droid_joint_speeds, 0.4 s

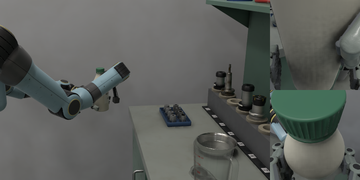R joints 42 -5 63 48 -82 -67, 647 -17 133, 26 79 -56, 95 -31 0, 69. L joints 42 -7 38 73 -64 -95, 647 -48 68, 30 -92 -25, -95 -31 -1, 104. Torso joints 544. Camera -439 -1082 599, 75 59 -29, 62 -79 0

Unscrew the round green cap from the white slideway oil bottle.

[0.00, 0.00, 0.00, 0.00, 0.00, 0.00, 0.43, 0.01, 0.00, -0.01, 0.01, 0.00, 0.00, 0.39, 0.000]
